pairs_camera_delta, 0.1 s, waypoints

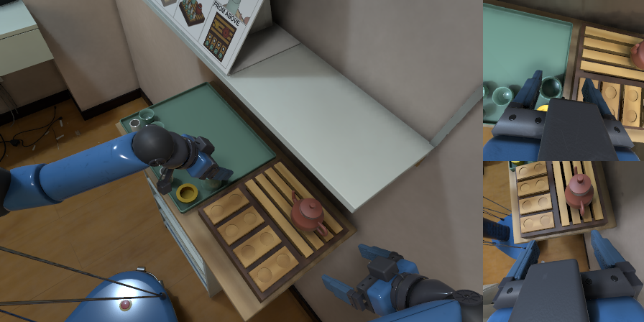R 209 208 615, -42 -2 91, 81 -47 36, 94. L -60 5 782, 47 16 87, 59 68 -44, 73. Base. Camera 778, 5 -56 -83

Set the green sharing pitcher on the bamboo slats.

R: rotation rx=+0.0 ry=-0.1 rz=-0.2 | L: position x=-25 y=+17 z=+45 rotation rx=+0.1 ry=-0.1 rz=-0.1 | base forward=+0 left=+0 turn_left=+0.0
